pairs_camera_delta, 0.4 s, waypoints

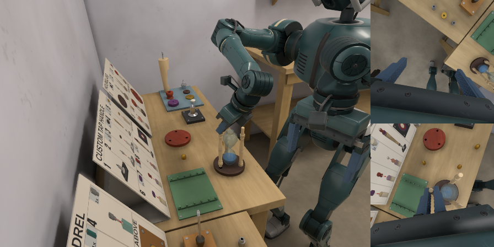R 115 16 773, -31 56 77, 69 -42 59, 8. L 272 74 503, 7 86 51, -57 -39 72, 110. Base. Camera 1423, -7 -85 -52

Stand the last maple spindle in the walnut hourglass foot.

R: position x=+1 y=+7 z=+4 rotation rx=-0.1 ry=+0.0 rz=-0.2 grip=-8 | L: position x=+0 y=+0 z=+0 rotation rx=+0.3 ry=+0.1 rz=-0.3 | base forward=-1 left=+0 turn_left=+0.0
